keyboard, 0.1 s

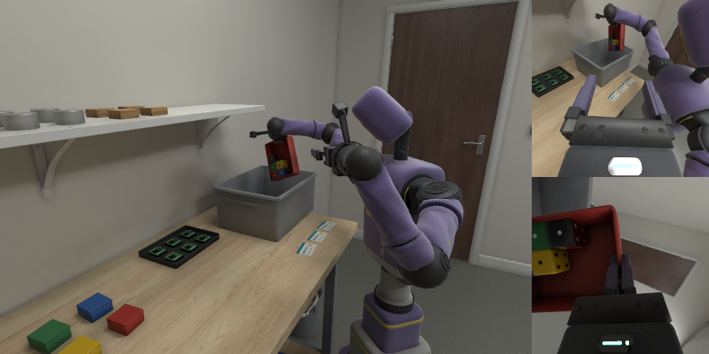R 52 229 1368, 10 44 89, -16 -88 45, 3. L 150 149 725, -12 7 99, 99 -4 12, 68. Camera 561, 0 28 96, 100 1 0

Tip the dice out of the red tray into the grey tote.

R> a4 f1 s4 i3 l3 x3
